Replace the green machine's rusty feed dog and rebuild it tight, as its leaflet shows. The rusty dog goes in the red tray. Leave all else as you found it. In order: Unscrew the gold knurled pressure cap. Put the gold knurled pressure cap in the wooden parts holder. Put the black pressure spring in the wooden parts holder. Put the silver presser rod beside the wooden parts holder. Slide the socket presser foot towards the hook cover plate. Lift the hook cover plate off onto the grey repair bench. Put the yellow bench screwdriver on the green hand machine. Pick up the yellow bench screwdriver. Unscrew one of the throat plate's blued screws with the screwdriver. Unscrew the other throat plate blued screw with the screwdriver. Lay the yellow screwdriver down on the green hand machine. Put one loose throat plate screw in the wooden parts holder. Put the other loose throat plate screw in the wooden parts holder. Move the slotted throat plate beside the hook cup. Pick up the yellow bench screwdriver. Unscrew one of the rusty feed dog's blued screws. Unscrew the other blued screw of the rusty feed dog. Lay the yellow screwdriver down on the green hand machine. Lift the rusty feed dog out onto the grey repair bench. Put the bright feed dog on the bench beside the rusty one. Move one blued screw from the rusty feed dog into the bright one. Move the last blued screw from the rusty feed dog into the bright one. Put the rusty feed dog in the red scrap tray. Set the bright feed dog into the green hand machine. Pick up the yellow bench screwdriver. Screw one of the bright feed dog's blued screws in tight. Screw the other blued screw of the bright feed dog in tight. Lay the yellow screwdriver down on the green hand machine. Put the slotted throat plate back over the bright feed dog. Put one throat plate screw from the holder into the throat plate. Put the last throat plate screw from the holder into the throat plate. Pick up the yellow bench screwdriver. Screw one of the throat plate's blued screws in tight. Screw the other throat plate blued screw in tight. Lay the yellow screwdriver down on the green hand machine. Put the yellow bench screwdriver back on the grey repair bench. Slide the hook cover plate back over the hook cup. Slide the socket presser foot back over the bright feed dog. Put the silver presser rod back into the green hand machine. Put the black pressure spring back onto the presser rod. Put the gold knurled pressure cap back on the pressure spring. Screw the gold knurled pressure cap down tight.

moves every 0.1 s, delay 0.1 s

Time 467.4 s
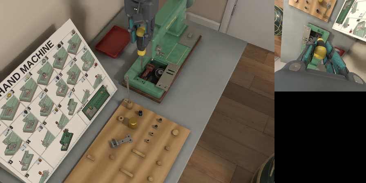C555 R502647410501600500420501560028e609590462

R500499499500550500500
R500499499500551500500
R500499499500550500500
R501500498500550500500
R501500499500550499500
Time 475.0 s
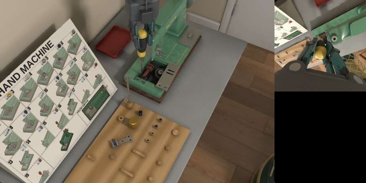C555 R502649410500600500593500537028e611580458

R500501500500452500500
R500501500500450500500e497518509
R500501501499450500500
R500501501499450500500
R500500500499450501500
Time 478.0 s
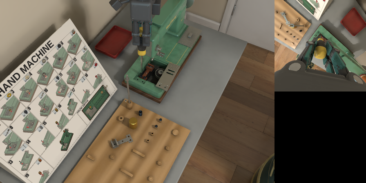C555 R502647410500600500533500595028e611583459

R500499499500551499500
R500499499500546499500
R500500499500538500500
R500500499500528500500
R500498500500517500500
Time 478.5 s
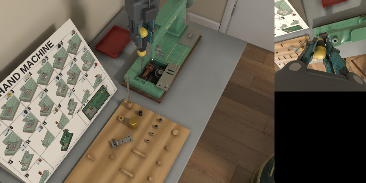C555 R502647409500600499592500538028e612578456

R500499500500509500500
hold
hold
hold
R500501500500501500500
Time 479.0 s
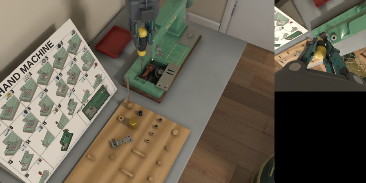C555 R502647409500600499596500527028e612577456

R500503501500502500500
R500503500
R500502500500499500500
R501502500500490500500
R501502500500480500500
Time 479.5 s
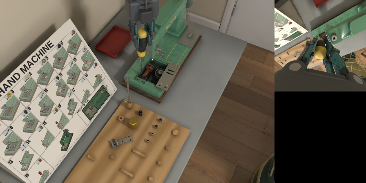C555 R502648410500600499595501531028e612578456

R500502500500466500500
R500502500500453500500
R500502500500448500500
R500502501500448500500e498520511
R500502501499449500500
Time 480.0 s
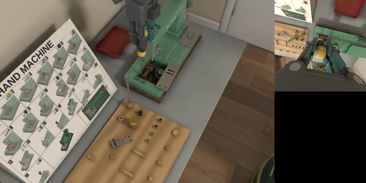C555 R502648409500600500540500592028e610585460

R500502501499449500500
R500502500500450501500
R500502500500450501500
R499502501499449500500
R499502501499449500500
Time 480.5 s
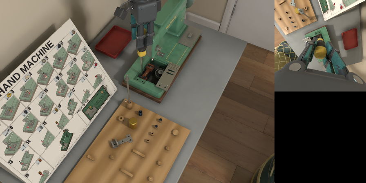C555 R502648410500600500447500585028e609591462

R500502500500450500500
R500502499500450501500
R500502500499450500500
R499502500499450500500
R500502500499449500500
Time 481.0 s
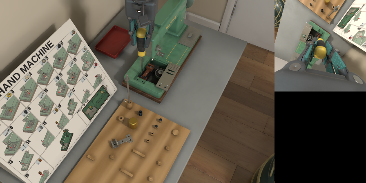C555 R502648410500600501400500506028e609595464

R500501499500455500500
R500499499
R500496499499503500500
R500495500499527500500
R501496501500544500500
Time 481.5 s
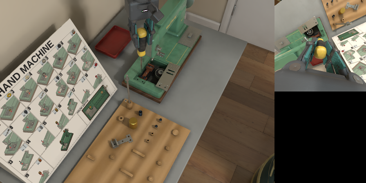C555 R502647410500600500401500485028e609596464

R501498500500550499500
R500499499500550499500
R500499499500550500500
R501499499500550500500
R501499500500550500500
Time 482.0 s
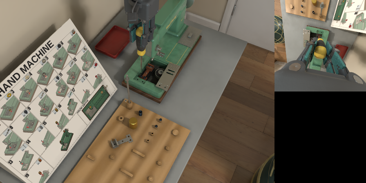C555 R502647410500600500432500573028e610591462

R500500500500550499500
R500500499500550499500e501494497
R501499499500551500500
R501499499500550500500
R501498499500550500500
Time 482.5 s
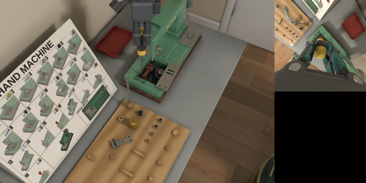C555 R502647410500600499522501598028e611586461

R500499499500550499500
R500499499500550499500
R500500499500547500500
R500500499501539500500
R500499500500528500500
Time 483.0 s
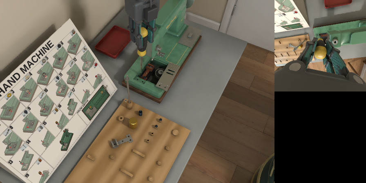C555 R502647409500600500590500544028e611580458

R500499500500518500500
R500499500500510500500
hold
hold
R501499500500500500500
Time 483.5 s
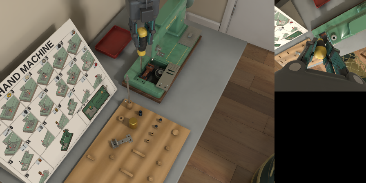C555 R502647409500600500596501527028e612579457

hold
R500500500500507500500
R500501500500522499500
R500501500500529499500
R500501500500525500500
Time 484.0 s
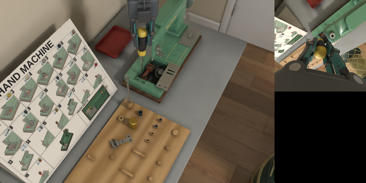C555 R502647410500600500600500500028e612577456

R500501500500518500500
R500500500500511500500
R500500500500506500500
R501501500
R500502500500496500500
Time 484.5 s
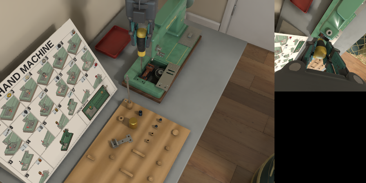C555 R502648410500600499598500480028e612576455

R500502500500486500500
R500502500500474501500
R500502500500460501500
R500502500500451501500
R500502500500447501500
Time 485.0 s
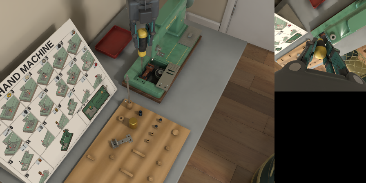C555 R502648410500600500593500537028e611580458

R500502500499447501500e497521513
R499502500499448500500
R499502501499449500500
R500502500500450501500
R500502499500450501500
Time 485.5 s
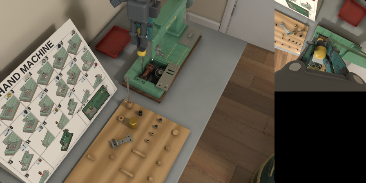C555 R502648410500600500520500598028e610588461

R499502500499449500500
R499502500499449500500
R500502499499450501500
R500502499499449501500
R500502499499449500500
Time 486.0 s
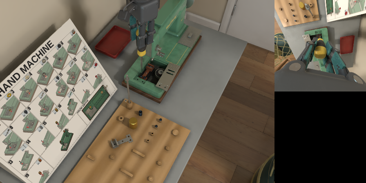C555 R502648410500600501431499572028e609593463

R499502500499449500500
R500502500499449500500
R500502499499450500500
R500502499499450500500
R500501499499457499500
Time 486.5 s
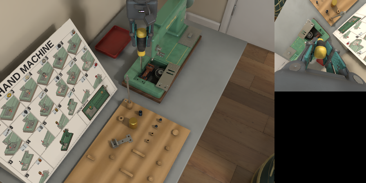C555 R502648410499600501400499494028e608596464

R500498499499480499500
R501496499500505500500
R501495500500529500500
R500496500500545500500
R500498500500550500500
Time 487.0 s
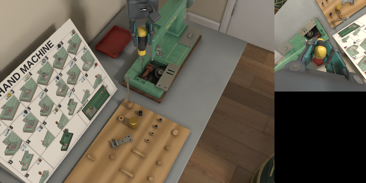C555 R502647410500600500400500506028e609595464

R501499499500550499500e502488496
R501499500500550499500
R500499500500550500500
R500499500500550500500
R501500499500550500500
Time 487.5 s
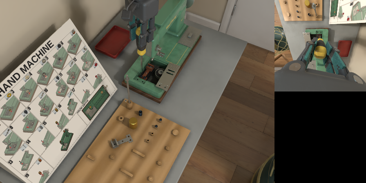C555 R502647410500600500448500586027e610590462

R501500499500551500500
R501499499500550499500
R500499499500550499500
R500499499500550500500
R501499499500550500500
